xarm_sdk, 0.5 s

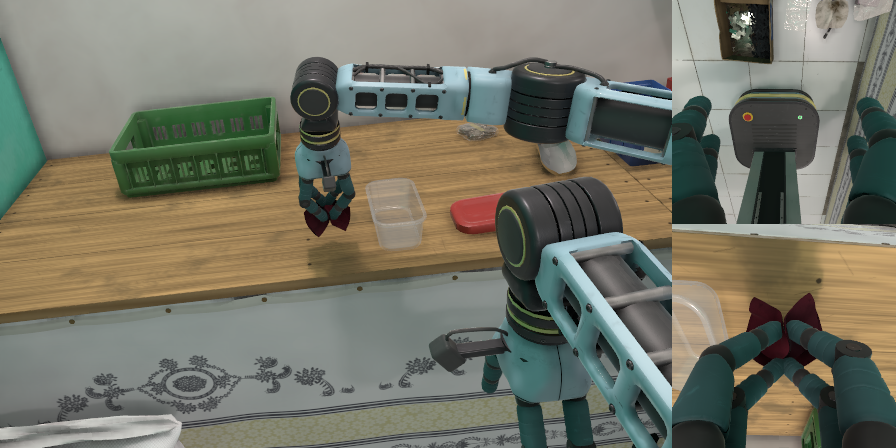R 569 -548 95, 1 -22 -98, 100 7 0, 0, tips 18 -8 131, 19 9 132, -19 4 132, -19 -5 131. L 409 -45 120, 0 0 -100, 0 -100 0, 112, tips 19 66 131, 19 -66 131, -19 -66 131, -19 66 131. Camera 571 305 581, -1 -85 -52, -99 7 -9
right.set_servo_cartesian([569.0, -547.6, 94.5, -179.9, 12.8, 94.0])
right.set_gripper_position(1)
right.move_thumb(18.1, -7.6, 131.5)
right.move_index(18.6, 8.7, 131.9)
right.move_middle(-18.6, 3.9, 132.3)
right.move_ring(-18.6, -5.2, 131.5)
left.set_servo_cartesian([408.8, -45.4, 120.4, -179.9, 0.1, 0.0])
left.set_gripper_position(850)
left.move_thumb(18.6, 66.1, 131.0)
left.move_index(18.6, -66.1, 131.0)
left.move_middle(-18.6, -66.1, 131.0)
left.move_ring(-18.6, 66.1, 131.0)

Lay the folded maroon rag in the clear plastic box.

right.set_servo_cartesian([564.7, -550.0, 111.9, -178.1, 11.4, 105.5])
right.set_gripper_position(0)
right.move_thumb(18.5, 21.2, 112.0)
right.move_index(18.6, -32.3, 99.4)
right.move_middle(-18.6, -36.0, 97.5)
right.move_ring(-18.6, 32.7, 100.6)
left.set_servo_cartesian([408.8, -45.4, 120.4, -179.9, 0.0, 0.1])
